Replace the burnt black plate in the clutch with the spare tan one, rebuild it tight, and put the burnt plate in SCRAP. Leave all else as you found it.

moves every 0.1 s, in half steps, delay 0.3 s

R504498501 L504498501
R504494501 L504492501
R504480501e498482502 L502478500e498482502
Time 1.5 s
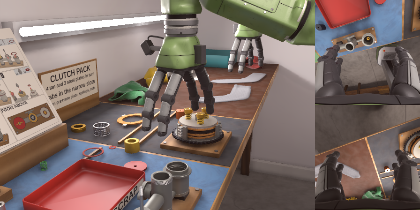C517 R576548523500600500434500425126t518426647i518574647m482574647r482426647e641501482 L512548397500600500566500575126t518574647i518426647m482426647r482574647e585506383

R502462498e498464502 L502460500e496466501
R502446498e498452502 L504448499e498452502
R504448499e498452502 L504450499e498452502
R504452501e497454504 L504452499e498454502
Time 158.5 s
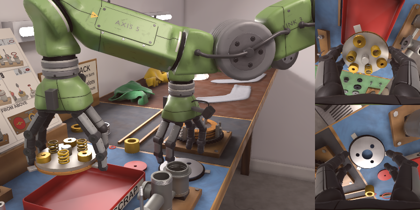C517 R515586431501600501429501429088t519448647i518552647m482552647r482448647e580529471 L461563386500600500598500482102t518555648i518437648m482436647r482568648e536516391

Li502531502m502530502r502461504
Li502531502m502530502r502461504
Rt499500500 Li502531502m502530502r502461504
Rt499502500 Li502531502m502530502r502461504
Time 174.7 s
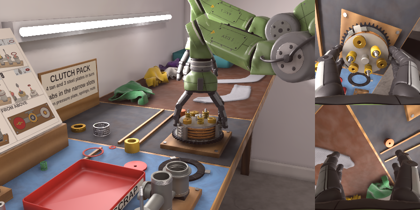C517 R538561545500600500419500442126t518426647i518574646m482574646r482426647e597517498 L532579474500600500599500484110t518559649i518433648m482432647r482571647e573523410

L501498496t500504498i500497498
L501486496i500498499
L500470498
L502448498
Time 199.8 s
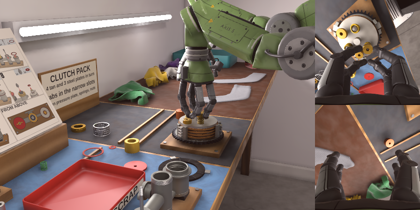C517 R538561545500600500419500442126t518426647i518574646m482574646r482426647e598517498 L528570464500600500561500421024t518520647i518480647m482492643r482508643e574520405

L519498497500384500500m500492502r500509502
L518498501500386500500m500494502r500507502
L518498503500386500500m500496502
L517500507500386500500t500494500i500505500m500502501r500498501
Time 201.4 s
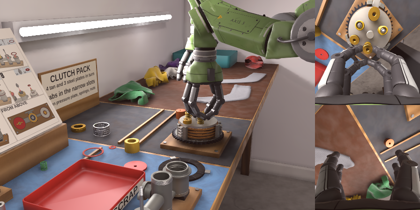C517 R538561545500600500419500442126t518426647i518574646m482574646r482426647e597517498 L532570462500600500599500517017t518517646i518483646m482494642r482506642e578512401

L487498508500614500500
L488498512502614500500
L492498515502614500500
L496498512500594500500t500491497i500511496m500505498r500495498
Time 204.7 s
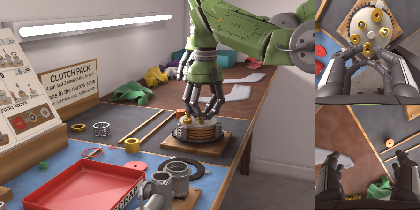C517 R538561545500600500419500442126t518426647i518574646m482574646r482426647e597517498 L532570463500600500597500525017t518517646i518483646m482494642r482506642e578517401

L487498508502614502500
L488498510502616500500
L490498513500614500500
L494498513500606500500t500489496i500516494m500507497r500492497
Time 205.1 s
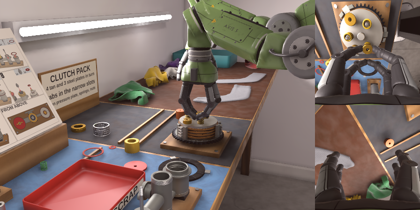C517 R538561545500600500419500442126t518426647i518574646m482574646r482426647e597517498 L529570463500600500584499446017t519517646i518483646m482494642r482506642e576520403

L497498510500572500500t500497499i500505499m500502499r500498499
Re500498500 L500498502500526500500t500501500i500499500m500499500r500501500e497514506
L503498492500462500500t500501500i500499500m500499500r500501500
L506500485502412500500t500501500i500498500m500498500r500502500
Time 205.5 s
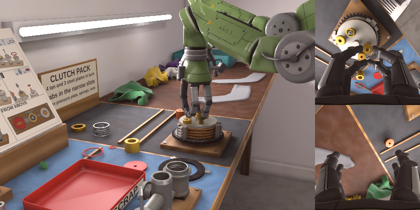C517 R538561545500600500419500442126t518426647i518574646m482574646r482426647e597517498 L527570466501600500522500403018t519517646i518483646m482494642r482506642e573522406

L510500483500388500500t500502500i500498500m500498500r500502500
L514500484500386502500t500502499i500497499m500497500r500503500
L516498488500386502500t500502499e512486486
L518500490500386500500t500501500i500499500m500492502r500508502e512488488
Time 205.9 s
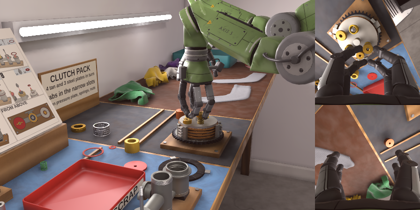C517 R538561545500600500419500442126t518426647i518574646m482574646r482426647e598517498 L527570464501600500554500416024t519520647i518481647m482492643r482508643e574523406

Re500498500 L517500494500386500500m500491503r500509503e510484489
L519500497500384500500i500500501m500491503r500509503
L520500503500384500500m500494502r500506502
L518498505500386500500t500497500i500502500m500501501r500499501
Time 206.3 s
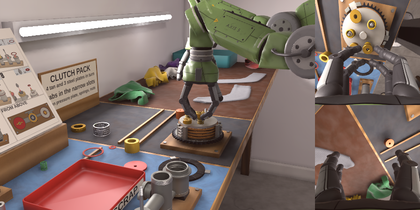C517 R539561545500600500419500442126t518426647i518574646m482574646r482426647e598516498 L530570463500600500598500482028t519522646i518478646m482487644r482513644e577520402

L515498508500386500500t500495500i500505500m500503501r500497501
L513498510502394500500t500495500i500505500m500504500e502494502
L509500507500428500500t500495500i500505500m500504500r500496500e500506502
L506500503500464500500t500496498i500505498m500505498r500495498e500508502
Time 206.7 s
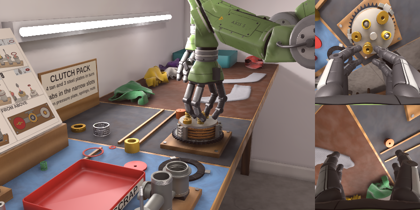C517 R538561545500600500419500442126t518426647i518574646m482574646r482426647e598516498 L534570463500600500580500560025t519520647i518479647m482481646r482519646e578515401

L502498498500488500500t500491496i500514494m500512495r500487495
Lt500485493i500522490m500519491r500481491
Lt500484493i500522490m500517492r500483492
Lt500483493i500523490
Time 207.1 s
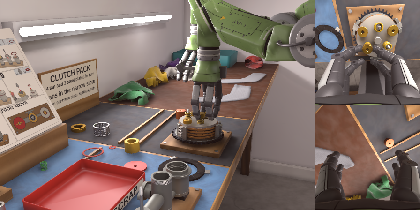C517 R538561545500600500419500442126t518426647i518574646m482574646r482426647e597517498 L535570465500600500546500589020t519517647i518482647m482487645r482514646e578514401

L500498498500510500500
L497498493500550500500
L492498487502590500500
L488498486502610500500
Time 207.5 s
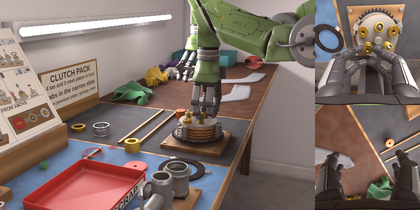C517 R538561545500600500419500442126t518426647i518574646m482574646r482426647e598517498 L535571465500600500546500589018t519517646i518483646m482494642r482506642e578515401

L485498490500614502500
L485498494500616502500
L484498496500616500500
L484498502500614500500
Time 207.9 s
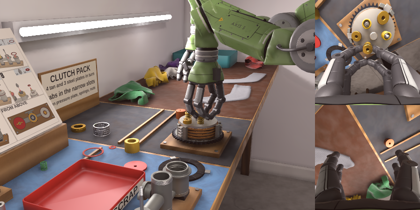C517 R539561545500600500419500442126t518426647i518574646m482574646r482426647e597517498 L533571463500600500594500535017t519517646i518483646m482494642r482506642e578517401

L485498504500614500500
L487498506500614500500
L488498510500616500500
L490498513502616500500
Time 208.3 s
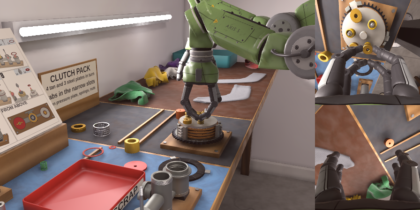C517 R538561545500600500419500442126t518426647i518574646m482574646r482426647e597517498 L529571463500600500589500455017t519517646i518483646m482494642r482506642e576520403

L494498513502606500500t500488496i500516494m500508497r500492497
L497498510500572500500t500497499i500505499m500502499r500498499
L500498502500526500500t500501500i500499500m500499500r500501500
L503498492500462500500i500499500m500499500r500501500
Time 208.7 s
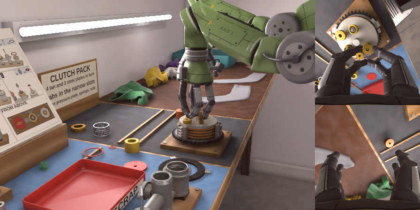C517 R538561545500600500419500442126t518426647i518574646m482574646r482426647e598517498 L527571465500600500537500407017t519517646i518483646m482494642r482506642e574523405

L506498485500412500500t500501500i500498500m500498500r500502500
L510500483500388500500t500502500i500498500m500498500r500502500
L514500484500384500500t500503499i500497499m500497500r500503500
L516500488500386500500
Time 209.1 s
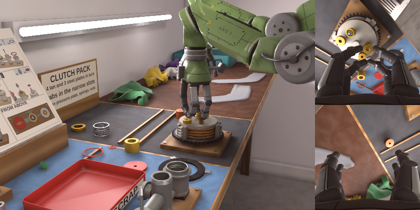C517 R538561545500600500419500442126t518426647i518574646m482574646r482426647e598517498 L527570465500600500536500407022t519519647i518481647m482493643r482508643e573523406

L517498492500386500500t500501500i500499500m500492502r500508502
L519498495500386500500m500491503r500509503
L519500497500386500500m500491503r500509503
L518500501500386500500m500494502r500506502
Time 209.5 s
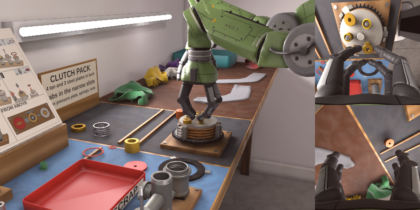C517 R539561545500600500419500442126t518426647i518574646m482574646r482426647e598517498 L529571463500600500593500463028t519522646i518479646m482490643r482510643e576519403

L518498505500386502500t500497500i500503500m500501501r500499501
L517498508500386502500t500495500i500505500m500503501r500496501
L513500510500394500500t500495500m500504500
L509500507500428500500t500495500i500505500m500504500r500496500
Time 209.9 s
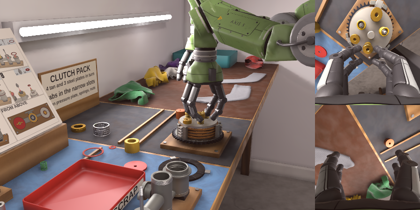C517 R538561545500600500419500442126t518426647i518574646m482574646r482426647e597517498 L533570463500600500591500542027t519522647i518479646m482480646r482520646e578514401

L504500501500474500500t500496498i500506498m500505498r500494497
L497500493500538500500t500490496i500515494m500513495r500486494
L492498487500588500500t500485493i500523490m500520491r500480490
L488498486502610500500i500522490
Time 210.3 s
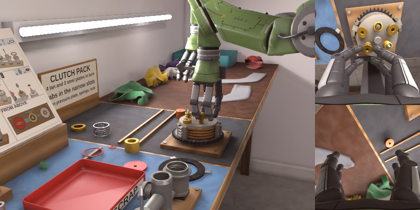C517 R538561545500600500419500442126t518426647i518574646m482574646r482426647e597517498 L535570465500600500549501587020t519518647i518482647m482485646r482515647e578510401

L487498490502614500500t500483493i500523490m500513494r500488494
L485498494500616500500
L484498498500616500500
L484498500500614500500
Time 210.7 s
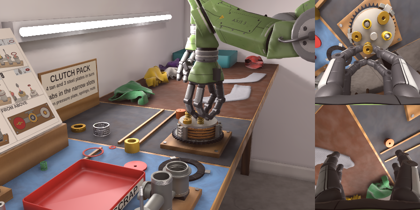C517 R538561545500600500419500442126t518426647i518574646m482574646r482426647e597517498 L533571463500600500590500544017t519517646i518484646m482494643r482505642e579512400

L485498504500614500500
L487498508500614500500
L488498510500616500500
L490498513502616500500
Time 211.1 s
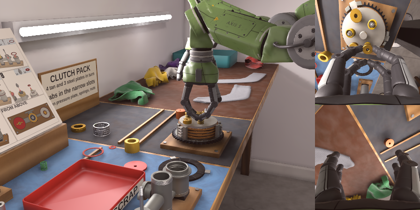C517 R538561545500600500419500442126t518426647i518574646m482574646r482426647e597517498 L529571463500600500593500464017t519517646i518483646m482494643r482505642e577515402

L494498513502606500500t499488496i500516494m500509496r500491497
L497498510500570500500t500497499i500505499m500503499r500497499
L499498504500536500500t500501500i500499500m500499500r500501500
Li500499500m500499500
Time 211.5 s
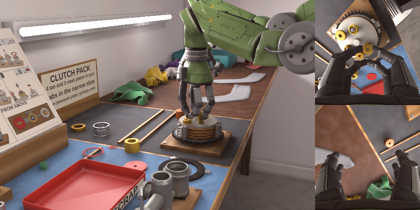C517 R538561545500600500419500442126t518426647i518574646m482574646r482426647e598517498 L527571465501600500537500407017t519517646i518483646m482494643r482505642e574518405

Lt500501500i500498500m500498500r500502500
Lt500502500i500498500m500498500r500502500
Lt500503500i500497500m500497500r500503500
L502498498500498500500
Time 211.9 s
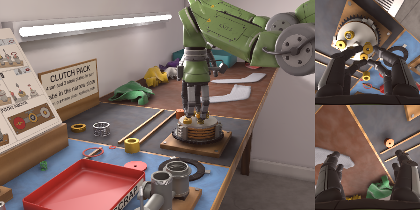C517 R538561545500600500419500442126t518426647i518574646m482574646r482426647e598517498 L526571466501600500513500401022t519519647i518481647m482492643r482507643e573519406

L503500492500464500500t500501500m500492502r500508502
L506500487500420500500m500491503r500510503
L510500483500392500500t499500500m500491503r500509503
L512498484500386502500r500506502
L514498486500386500500m500496501r500504501
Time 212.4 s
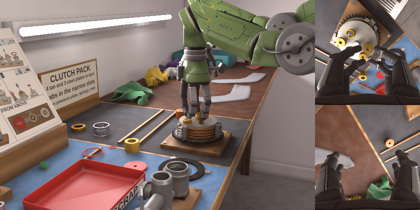C517 R538561545500600500419500442126t518426647i518574646m482574646r482426647e598517498 L527571466501600500531500405027t519522647i518479647m482486644r482513644e574519406

L516498490500386500500m500498500e510494487
L519500493500384500500e510500489
L519500497500386500500e507504491
L518498501500386500500e505498495
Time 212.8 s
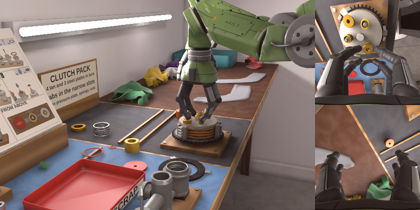C517 R539561545500600500419500442126t518426647i518574646m482574646r482426647e598517498 L529570463500600500590500457028t518522647i518478647m482479647r482521646e576515403

L518500505500386500500t500498500i500502500m500502500r500499500e504502499
L517498508500386500500t500494500i500505500m500505500r500495500e502498500
L515500510500388500500i500505500e499498504
L511498508500416500500t500495500i500505500m500505500r500495500e499500504
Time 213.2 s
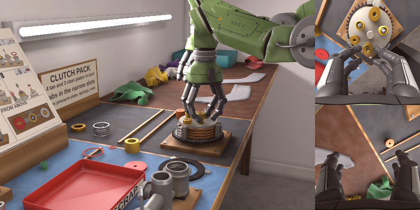C517 R538561545500600500419500442126t518426647i518574646m482574646r482426647e597517498 L533571463500600500589500546027t518522647i518479647m482479647r482521646e578515401

L506500503500456500500t500496499i500505498m500504499r500497499e500502502
L499498496500520500500t500488495i500517493m500515494r500486494
L493498489500576500500t500480491i500527487m500524488r500476488
L488498486502606500500t500480490i500528486m500521489
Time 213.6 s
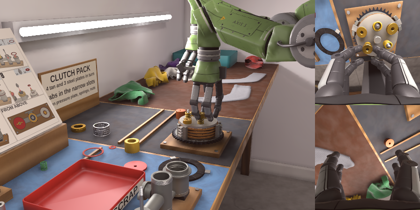C517 R538561545500600500419500442126t518426647i518574646m482574646r482426647e597517498 L535571465500600500550500587020t518518647i518481647m482484647r482516646e578515401

L486498488500614500500t500481491i500528487m500514493r500486493
L485498492500616500500t500481492i500526489m500512495r500488495
L482498495500614500500t500482492i500525489
L484498500502614500500t500483493i500524490m500511495r500489495
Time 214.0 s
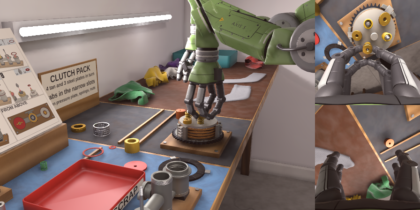C517 R539561545500600500419500442126t518426647i518574646m482574646r482426647e597517498 L533571463500600500587500550017t518516647i518483646m482495642r482506642e578516401

L483498504500614500500t500484494i500522491m500509496r500491496
L485498508500616500500t500485494i500521491m500508496r500492496
L486498510500616500500t500486494i500518492m500506497r500494497
L490498513502614500500t500487495i500516494m500504498r500496498
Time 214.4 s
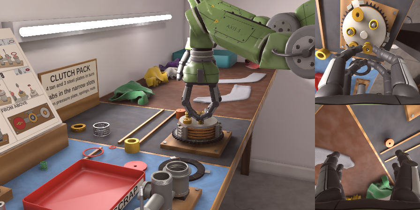C517 R538561545500600500419500442126t518426647i518574646m482574646r482426647e597517498 L530571463500600500595500470017t518516647i518483647m482495643r482506642e577520402

L494498513502612500500t500489496i500513495m500503499r500497499
L498498512500584500500t499495498i500506498m500502499r500498499
L501498506500542500500t499500500i500501500m500501500r500499500
Re500498500 L503498494500480502500t499501500i500499500m500499500r500501500e500512498
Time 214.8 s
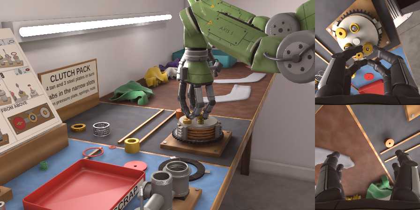C517 R538561545500600500419500442126t518426647i518574646m482574646r482426647e597517498 L527571465501600500543500410018t519517647i518483647m482494643r482507643e574522405

L504498486500426502500t500501500i500499500m500498500r500502500
L508500483500394500500t500502500i500498500m500498500r500502500
L512500484502386500500t500504499i500496499m500495500r500505500
L516500486500386500500t500504499m500490502r500509502
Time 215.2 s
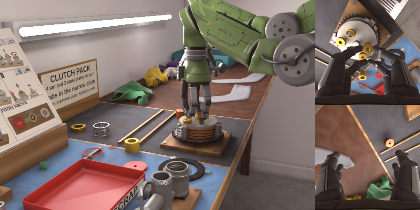C517 R539561545500600500419500442126t518426647i518574646m482574646r482426647e598517498 L527571466500600500531500405022t519519647i518481647m482493643r482508643e573524407

L518500490500386500500t500501500i500498500m500489503r500510503
L517498494500386500500t500499500m500491503r500508503e510488487
L519500497500384500500r500505502
L518500501500384500500m500497501r500503501
